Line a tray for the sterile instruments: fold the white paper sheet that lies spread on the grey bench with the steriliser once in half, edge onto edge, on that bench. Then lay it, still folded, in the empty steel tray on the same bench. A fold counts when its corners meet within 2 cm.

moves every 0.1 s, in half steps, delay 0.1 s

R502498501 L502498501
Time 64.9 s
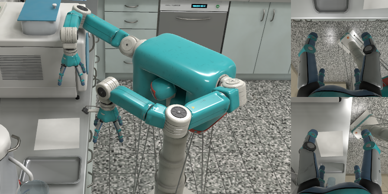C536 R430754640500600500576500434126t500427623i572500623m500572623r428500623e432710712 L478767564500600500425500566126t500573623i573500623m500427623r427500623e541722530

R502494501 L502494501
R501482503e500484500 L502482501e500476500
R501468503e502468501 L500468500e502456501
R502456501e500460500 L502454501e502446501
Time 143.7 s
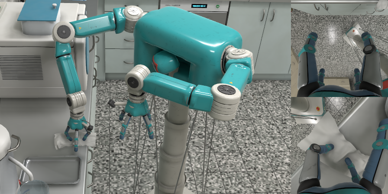C536 R439813602498600494400498492044t500473622i598500606m500530623r402500607e424700644 L505734534500600500425500566126t500573623i573500623m500427623r427500623e573683508

R503502503
R503498503
R503482503502498501500
R503464503
R506456502501500507500
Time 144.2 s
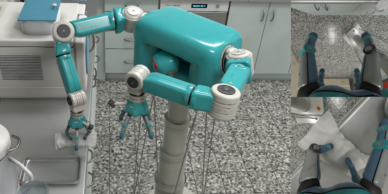C536 R439809603498600495400497491046t500471623i598500606m500530623r402500607e424697644 L505734533500600500425500566126t500573623i573500623m500427623r427500623e573683508

R510462502502502516500
R515470500502502527500
R518474499501502533500
R520476500502502536500
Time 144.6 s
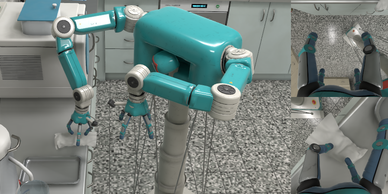C536 R441803603480598496402480492046t500471623i598500606m500530623r402500607e425693641 L505734533500600500425500566126t500573623i573500623m500427623r427500623e573683508

R522478500502502538500
R528486501500502537500
R536494502500502537500
R543502505498502536500
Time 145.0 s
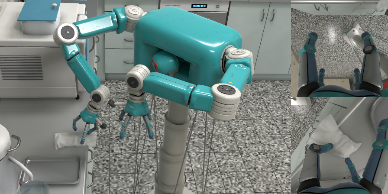C536 R447800602455589497411455493046t500471623i598500606m500530623r402500607e431697630 L505734533500600500425500566126t500573623i573500623m500427623r427500623e573683508

R548508505498500536500e557554431
R550510506498500536500e565558432
R548510505498500536500
R542516504497500533500
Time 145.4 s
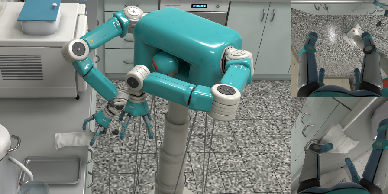C536 R456802603433574495426433495046t500471623i598500606m500530623r402500607e444709616 L505734533500600500425500566126t500573623i573500623m500427623r427500623e573683508

R533528505498500530500
R522538505498500525500
R514546504498500521500
R512548503499500519500
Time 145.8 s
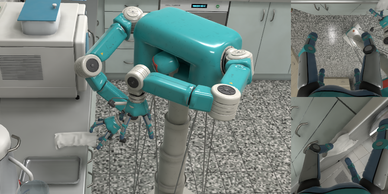C536 R461810603420559494441420496046t500471623i598500606m500530623r402500607e456723612 L505734533500600500425500566126t500573623i573500623m500427623r427500623e573683508

R510540502500500515500
R506522500501500509500
R502506501
hold
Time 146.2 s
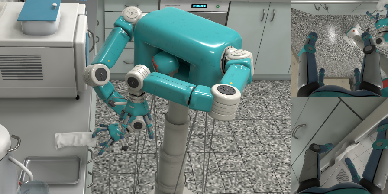C536 R462815603415553494447415496046t500471623i598500606m500530623r402500607e462731612 L505734533500600500425500566126t500573623i573500623m500427623r427500623e573683508

hold
R491504501499500508500
R480512500498500514500
R473510502498500510500
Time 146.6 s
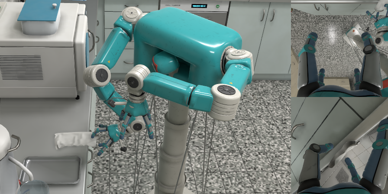C536 R460817603413548494452413496046t500471623i598500606m500530623r402500607e463733612 L505734533500600500425500566126t500573623i573500623m500427623r427500623e573683508

R470504500
R470500500
R477496499
R487486499
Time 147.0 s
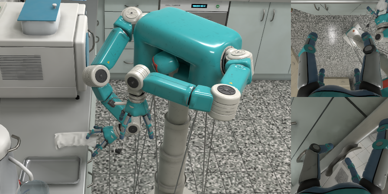C536 R454818603412547494453412497046t500471623i598500606m500530623r402500607e461732613 L505734533500600500425500566126t500573623i573500623m500427623r427500623e573683508

R497478501
R504474502
R510472502
R513474501
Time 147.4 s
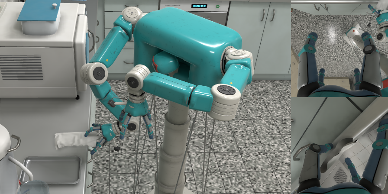C536 R454813603412547493453412497046t500471623i598500606m500530623r402500607e459728612 L505734533500600500425500566126t500573623i573500623m500427623r427500623e573683508

R512478503
R507486503
hold
hold
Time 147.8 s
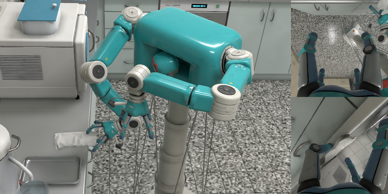C536 R455810603412547494453412497046t500471623i598500606m500530623r402500607e459727611 L505734533500600500425500566126t500573623i573500623m500427623r427500623e573683508

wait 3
Rt500512500i496500504m500493501
Rt500510503i486500511
Rt500510502m500493501
Rt500514499i485500510m500493501
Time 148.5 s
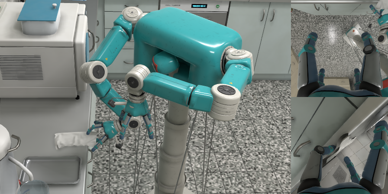C536 R455810603412547494453412497030t500480625i589500614m500524624r402500607e459727611 L505734533500600500425500566126t500573623i573500623m500427623r427500623e573683508

Rt500517495i488500507m500492500
Ri490500505m500491499
Ri492500503m500489497
Ri494500502m500489497
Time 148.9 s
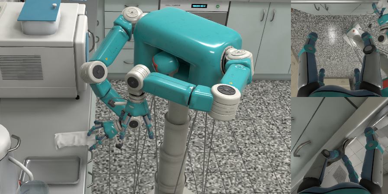C536 R455810603412547494453412497005t500497621i576500621m500515624r402500607e459727611 L505734533500600500425500566126t500573623i573500623m500427623r427500623e573683508

Rt500501500i494500502m500489497
Ri494500501m500491497
Ri495500501
Ri495500500
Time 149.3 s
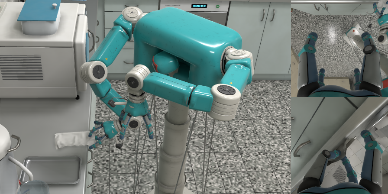C536 R455810603412547494453412497000t500496621i568500623m500509623r402500607e459727611 L505734533500600500425500566126t500573623i573500623m500427623r427500623e573683508

Ri495500500
Ri495500500
hold
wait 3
R497476501500500489500
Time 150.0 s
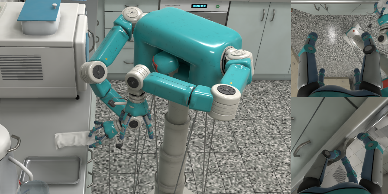C536 R455810603412547494453412497000t500496621i563500623m500509623r402500607e459727611 L505734533500600500425500566126t500573623i573500623m500427623r427500623e573683508

R496456500503500477500
R492446499503500471500
R487444501502500468500
R478438500500500468500
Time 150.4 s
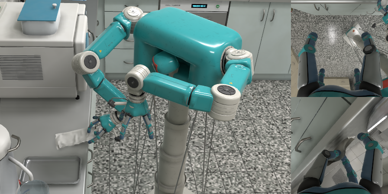C536 R454801603423564495436423495000t500496622i563500623m500509623r402500607e448711613 L505734533500600500425500566126t500573623i573500623m500427623r427500623e573683508

R472432499502500468500
R466432499503500467500
R462434497503500467500
R457432493501500472500
